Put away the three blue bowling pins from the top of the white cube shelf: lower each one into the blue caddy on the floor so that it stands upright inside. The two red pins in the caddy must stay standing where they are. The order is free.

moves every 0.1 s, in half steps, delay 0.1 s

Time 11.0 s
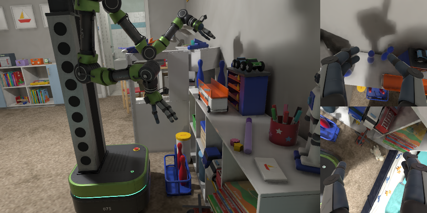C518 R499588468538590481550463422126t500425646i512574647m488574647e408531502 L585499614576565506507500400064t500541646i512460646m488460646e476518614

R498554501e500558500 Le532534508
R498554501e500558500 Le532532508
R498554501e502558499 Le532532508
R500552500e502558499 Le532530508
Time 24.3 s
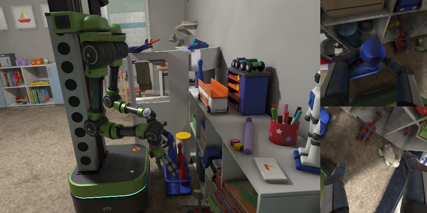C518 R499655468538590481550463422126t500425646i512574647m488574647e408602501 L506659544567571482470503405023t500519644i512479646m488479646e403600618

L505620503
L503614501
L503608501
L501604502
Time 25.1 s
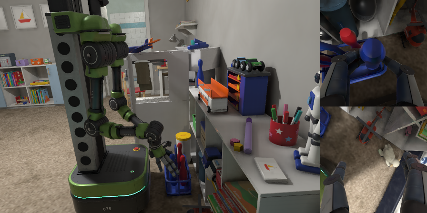C518 R499655468538590481550463422126t500425646i512574647m488574647e408602501 L507694544567572482470503405023t500519644i512479646m488479646e414603610

L500556500
L498542501
L498532501
L500518500
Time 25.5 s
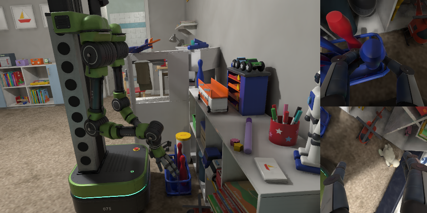C518 R499655468538590481550463422126t500425646i512574647m488574647e408602501 L507703544567572482470503405023t500519644i512479646m488479646e420604606

hold
hold
L498502501501500502500
hold
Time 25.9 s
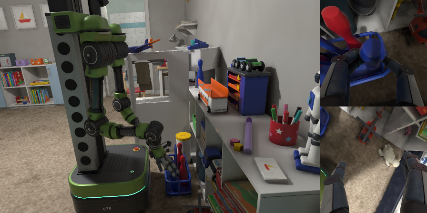C518 R499655468539590481550463422126t500425646i512574647m488574647e408602501 L507704544567572482470504405023t500519644i512479646m488479646e422604605

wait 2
R500500500 Lt500491497i500508498m500510497
L498500501t500497499i500503499m500503499
Lt500501500i500499500m500499500
Lt500502500i500498500m500498500
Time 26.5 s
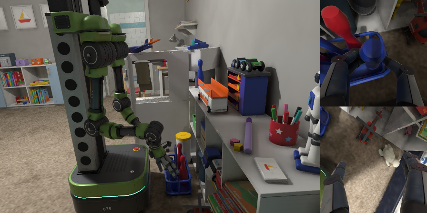C518 R499656468538590481550463422126t500425646i512574647m488574647e408602501 L507704544567572482470504405024t500520644i512478646m488478646e422604605

Lt500503500i500497500m500497500
Lt500504500i500496500m500496500
Lt500513500i500488500m500488500
Lt500517501i500485500m500485500
Lt500515501
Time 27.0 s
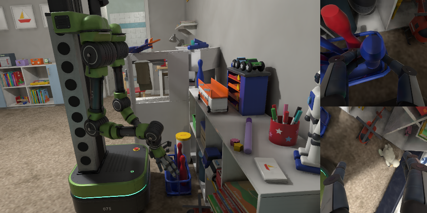C518 R499656468538590481550463422126t500425646i512574647m488574647e408602501 L507704544567572482470504405036t500526645i512473646m488473646e422604605

L498494501
L490476501
L479452505
L470420512
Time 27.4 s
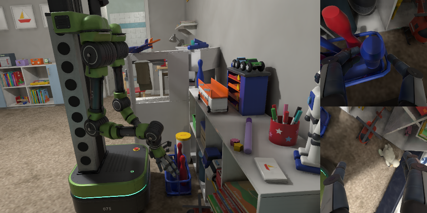C518 R499656468538590481550463422126t500425646i512574647m488574647e408602501 L507703544567572482470504405062t500540646i512461646m488461646e421604606

L468392517
L474370522
L483356525499498498500
L494348527
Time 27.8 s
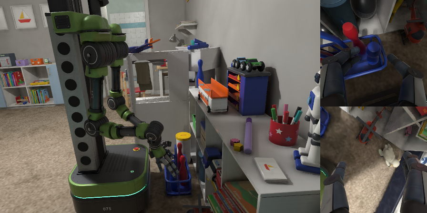C518 R499656468539590481550463422126t500425646i512574647m488574647e408602501 L502689546566572482470503405063t500541646i512461646m488461646e409602613

L505346528
L514348529
L522350528499496498500
L529350528499494498500
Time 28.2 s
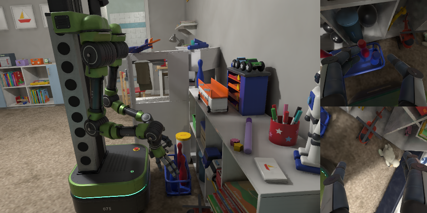C518 R499656468539590481550463422126t500425646i512574647m488574647e408602501 L502665551567572482471503404063t500541646i512461646m488461646e398599618

L532350527499490498500
L536352526501490496500
L539354527501488496500
L543354526499488496500
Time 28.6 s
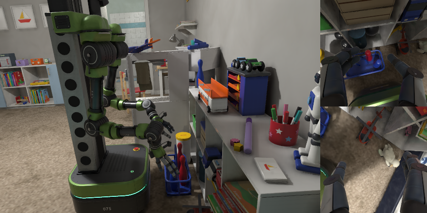C518 R499656468539590481550463422126t500425646i512574647m488574647e408602501 L507642555568571484474503403063t500541646i512461646m488461646e395598617

L544354525499488496500
L546354524499488496500
L548356524499488496500
L551356525499486496500
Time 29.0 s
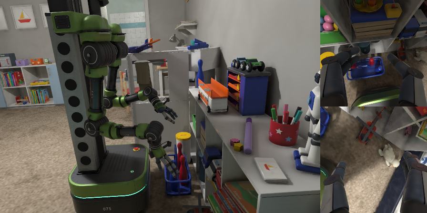C518 R499656468539590481550463422126t500425646i512574647m488574647e408602501 L514619559570570488480503402063t500541646i512461646m488461646e400600612

L553358526499486496500
L558358527499486496500
L560360526499486496500
L564362527499486496500
